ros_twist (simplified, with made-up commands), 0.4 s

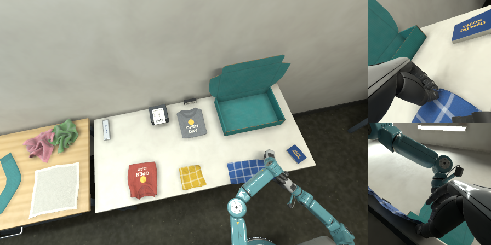R 591 -93 27, 73 60 -33, 25 21 94, 48, tips 15 15 125, 21 79 125, 4 78 126. L 696 -97 22, 0 0 -100, -91 41 0, 0, tips 15 -38 125, 22 -51 126, 4 -50 124. Base. Camera 430 408 1344, 43 -3 -90, -18 -98 -5

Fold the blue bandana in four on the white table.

right_twist: {linear: {x: -0.001, y: -0.002, z: -0.003}, angular: {x: 0.00, y: 0.00, z: 0.00}}
right_gripper: {position: 0.035}
right_thumb: {thumb_x: 0.000, thumb_y: 0.025, thumb_z: 0.000}
right_index: {index_x: 0.000, index_y: -0.022, index_z: 0.001}
right_middle: {middle_x: 0.000, middle_y: -0.023, middle_z: 0.000}
left_twist: {linear: {x: 0.000, y: 0.000, z: 0.000}, angular: {x: 0.00, y: 0.00, z: 0.00}}
left_gripper: {position: 0.000}
left_thumb: {thumb_x: 0.000, thumb_y: 0.000, thumb_z: 0.000}
left_index: {index_x: 0.000, index_y: 0.000, index_z: 0.000}
left_middle: {middle_x: 0.000, middle_y: 0.000, middle_z: 0.000}
cmd_vel: {linear: {x: 0.000, y: 0.000}, angular: {z: 0.000}}
